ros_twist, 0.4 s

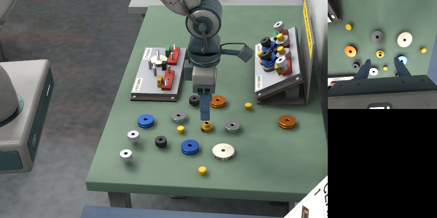R 566 -28 76, 0 0 -100, -15 -99 0, 61. Base. Camera 502 -984 790, -3 80 -60, 100 -2 -7

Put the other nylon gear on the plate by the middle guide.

twist: {linear: {x: 0.064, y: -0.167, z: -0.033}, angular: {x: 0.01, y: -0.01, z: 0.00}}
gripper: {position: 0.061}
cmd_vel: {linear: {x: 0.000, y: 0.000}, angular: {z: 0.000}}
